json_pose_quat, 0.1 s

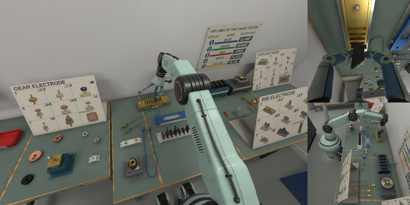R 629 -13 91, -9 29 -95, -84 49 22, 91, tips 0 -24 147, 19 12 147, -98 57 127. Base. Camera 52 184 650, 66 -22 -72, -32 -95 0
{"arm": {"position": [0.629, -0.013, 0.091], "rotation": [0.034, -0.484, 0.862, 0.149], "gripper": 0.091, "thumb": [0.000, -0.024, 0.147], "index": [0.019, 0.012, 0.147], "middle": [-0.098, 0.057, 0.127]}, "base": [0.000, 0.000, 0.000]}

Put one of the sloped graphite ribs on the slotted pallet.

{"arm": {"position": [0.629, -0.012, 0.089], "rotation": [0.035, -0.483, 0.862, 0.148], "gripper": 0.076, "thumb": [0.000, -0.020, 0.146], "index": [0.015, 0.007, 0.145]}}
